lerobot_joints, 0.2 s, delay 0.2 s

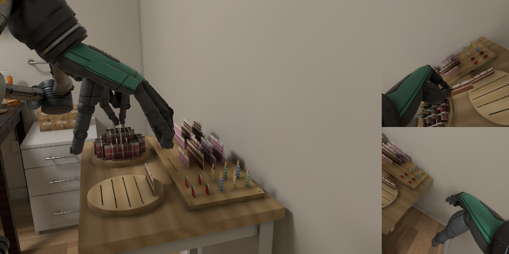R joints 67 64 -19 133 72 -107 49, 432 -244 214, 0 0 -100, 100 0 0, 96, tips 15 -12 123, 21 106 124, 4 106 125, -13 107 122, -28 104 102. L joints 77 40 -50 134 42 -115 68, 460 113 152, 12 6 -99, -99 -9 -12, 0, tips 15 -39 124, 17 -51 126, 6 -44 65, -10 -42 57, -22 -41 52. Torso joints 180. Base. Camera 399 -671 355, 29 92 -28, 95 -30 -1
{"right_j1.pos": 67.2, "right_j2.pos": 63.7, "right_j3.pos": -19.4, "right_j4.pos": 133.1, "right_j5.pos": 71.9, "right_j6.pos": -107.3, "right_j7.pos": 48.8, "right_grip.pos": 100, "right_thumb_x.pos": 14.9, "right_thumb_y.pos": -11.9, "right_thumb_z.pos": 123.1, "right_index_x.pos": 21.1, "right_index_y.pos": 105.6, "right_index_z.pos": 124.2, "right_middle_x.pos": 3.9, "right_middle_y.pos": 106.2, "right_middle_z.pos": 125.3, "right_ring_x.pos": -12.6, "right_ring_y.pos": 106.7, "right_ring_z.pos": 121.6, "right_little_x.pos": -28.2, "right_little_y.pos": 104.3, "right_little_z.pos": 102.2, "left_j1.pos": 76.6, "left_j2.pos": 39.7, "left_j3.pos": -50.1, "left_j4.pos": 134.2, "left_j5.pos": 41.7, "left_j6.pos": -115.1, "left_j7.pos": 68.1, "left_grip.pos": 0, "left_thumb_x.pos": 15.3, "left_thumb_y.pos": -38.9, "left_thumb_z.pos": 124.2, "left_index_x.pos": 17.5, "left_index_y.pos": -51.1, "left_index_z.pos": 125.6, "left_middle_x.pos": 6.4, "left_middle_y.pos": -44.1, "left_middle_z.pos": 64.7, "left_ring_x.pos": -10.4, "left_ring_y.pos": -41.5, "left_ring_z.pos": 57.3, "left_little_x.pos": -21.8, "left_little_y.pos": -41.4, "left_little_z.pos": 51.9, "t1.pos": 179.7, "forward.pos": 0.0, "left.pos": 0.0, "turn_left.pos": 0.0}

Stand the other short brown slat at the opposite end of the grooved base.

{"right_j1.pos": 66.9, "right_j2.pos": 63.8, "right_j3.pos": -19.4, "right_j4.pos": 133.1, "right_j5.pos": 71.7, "right_j6.pos": -107.1, "right_j7.pos": 48.8, "right_grip.pos": 100, "right_thumb_x.pos": 14.9, "right_thumb_y.pos": -11.9, "right_thumb_z.pos": 123.1, "right_index_x.pos": 21.1, "right_index_y.pos": 105.6, "right_index_z.pos": 124.3, "right_middle_x.pos": 3.9, "right_middle_y.pos": 106.2, "right_middle_z.pos": 125.3, "right_ring_x.pos": -12.6, "right_ring_y.pos": 106.7, "right_ring_z.pos": 121.6, "right_little_x.pos": -28.2, "right_little_y.pos": 104.3, "right_little_z.pos": 102.2, "left_j1.pos": 99.5, "left_j2.pos": 31.9, "left_j3.pos": -75.9, "left_j4.pos": 136.1, "left_j5.pos": 53.9, "left_j6.pos": -114.7, "left_j7.pos": 95.4, "left_grip.pos": 0, "left_thumb_x.pos": 16.2, "left_thumb_y.pos": -47.1, "left_thumb_z.pos": 121.5, "left_index_x.pos": 18.3, "left_index_y.pos": -43.7, "left_index_z.pos": 123.1, "left_middle_x.pos": 6.5, "left_middle_y.pos": -44.3, "left_middle_z.pos": 65.4, "left_ring_x.pos": -10.6, "left_ring_y.pos": -41.7, "left_ring_z.pos": 57.2, "left_little_x.pos": -21.4, "left_little_y.pos": -41.5, "left_little_z.pos": 51.8, "t1.pos": 180.9, "forward.pos": 0.0, "left.pos": -0.2, "turn_left.pos": 0.0}
